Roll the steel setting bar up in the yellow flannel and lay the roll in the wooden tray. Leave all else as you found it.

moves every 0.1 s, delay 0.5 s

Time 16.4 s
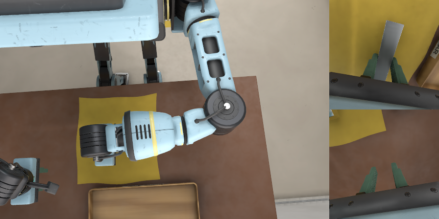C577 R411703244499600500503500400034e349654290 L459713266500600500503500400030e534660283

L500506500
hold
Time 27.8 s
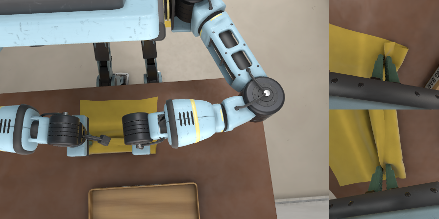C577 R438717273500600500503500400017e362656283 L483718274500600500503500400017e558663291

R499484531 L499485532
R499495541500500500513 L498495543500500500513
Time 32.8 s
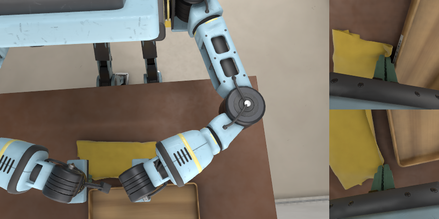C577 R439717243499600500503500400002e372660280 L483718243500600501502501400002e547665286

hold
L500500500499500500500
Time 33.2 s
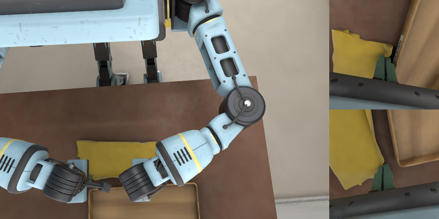C577 R439717243499600500503500400002e372660280 L483718243500600501502501400002e547666286

R495479501e495486502 L499481501e500487501
R486468502500500500513 L495474506500500501509e500486501
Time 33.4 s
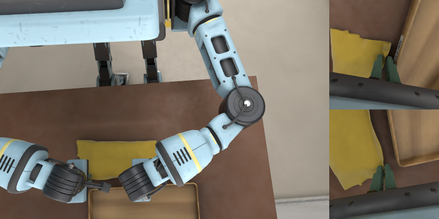C577 R439717243499600500503500400017e371660280 L483718243501600501503501400017e546665286

R475466505 L487476513500500504500e501491501
R463472507500500500528 L479486521501500507522e502497501
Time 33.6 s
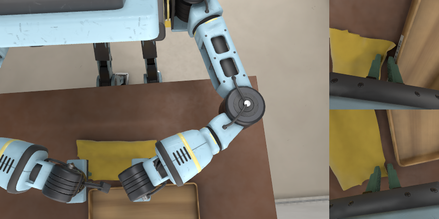C577 R439717243499600500503500400017e371660280 L483718243500600500503500400017e547665286

R453477507 L471495527500500510500
R449482508501500500522 L468502531500500511520
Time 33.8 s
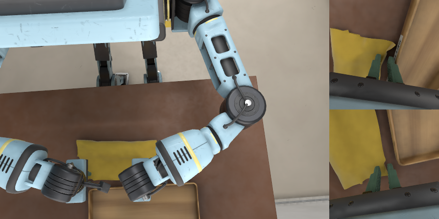C577 R438713243499600500503500400017e371657280 L483714243500600500503500400017e547663286

R450484507 L469504531500500511500
R456485505500500501515 L472503527500500510512
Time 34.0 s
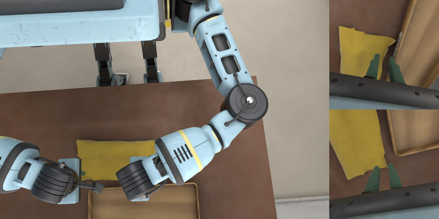C577 R433705244499600500503500400030e366654282 L480709246498600500503500400026e547661287

R463488504500500501500 L476502523500500508500
R476493503 L483501516500501506500
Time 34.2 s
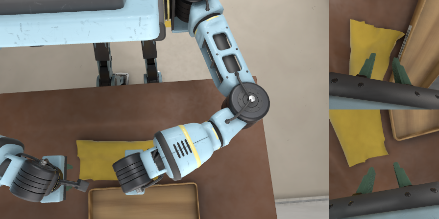C577 R423700246500600499503499400048e358651286 L474707252491600500503500400044e548661287

R489497501 L492500507
L498500501
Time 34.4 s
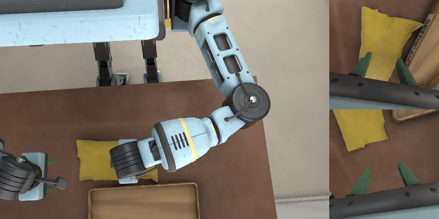C577 R413697248500600500503500400066e349651291 L468708259483598499503500400060e549663287

hold
hold
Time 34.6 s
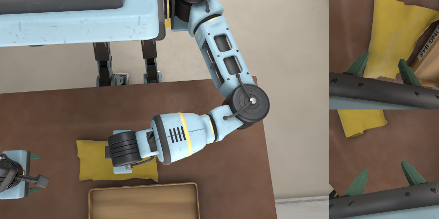C577 R404694249499600500503500400077e344651295 L463709264477597499503500400070e548665287

L501512501500499500500e503502501
L502523502
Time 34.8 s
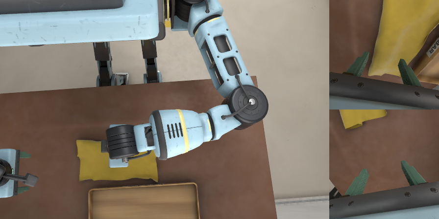C577 R401693249499600500503500400077e342651296 L460709266474597499502500400070e548666287

L502525502
R500500500 L501519501
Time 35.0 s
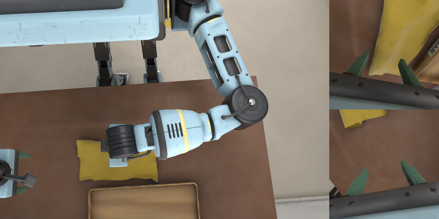C577 R402693249499600500503500400077e342651296 L460709265474597500502500400070e548666287

L500511500
hold
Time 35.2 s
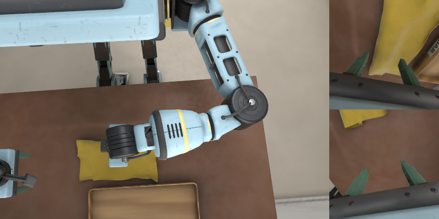C577 R402693249499600500503500400077e342651296 L460711266474597499503500400070e549666287

L500500500
hold
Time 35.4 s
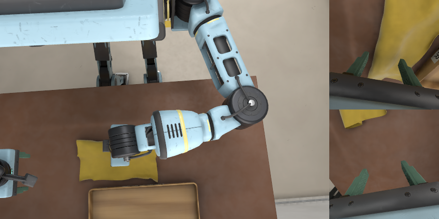C577 R402693249499600500503500400077e342651296 L461716266474597499503500400070e549669287

L501500500500500500460
L500500500500500500460
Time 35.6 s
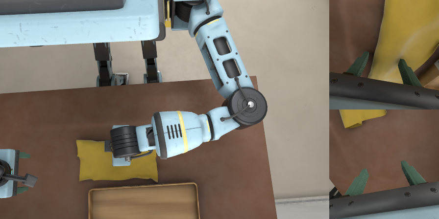C577 R402693249499600500503500400077e342651296 L461719266474597499503500400070e549671287

L500500500500500500460
L500500500500500500460
L500500500500500500490
L500500500500500500490
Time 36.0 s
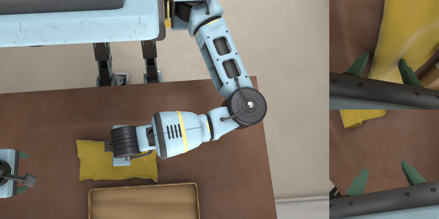C577 R402693249499600500503500400077e342651296 L461719266474597499503500400070e549671287

L500498499500500500490
L499487498500500500490
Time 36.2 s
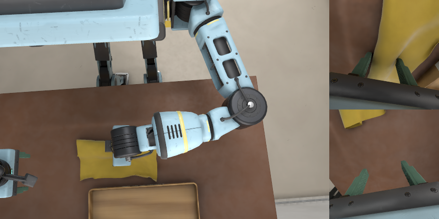C577 R402693249499600500503500400077e342651296 L461719266474597499503500400043e549671287

L498474496
L499466490
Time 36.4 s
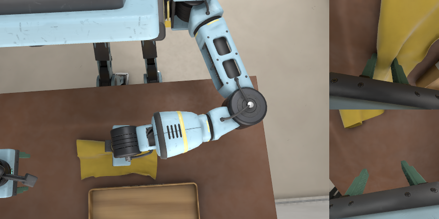C577 R402693249499600500503500400077e342651296 L461719266474597499503500400032e549671287

L502465483
L503474478
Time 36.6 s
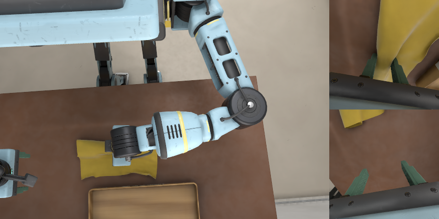C577 R402693249499600500503500400077e342651296 L461719266474597499503500400032e549671287

L502485477e493490498
L501493485
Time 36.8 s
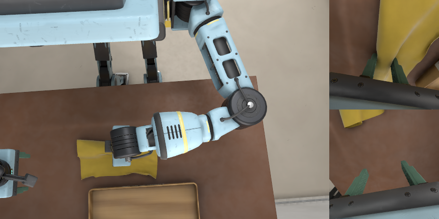C577 R402693249499600500503500400077e342651296 L461716266474597500503501400032e549668287

hold
hold
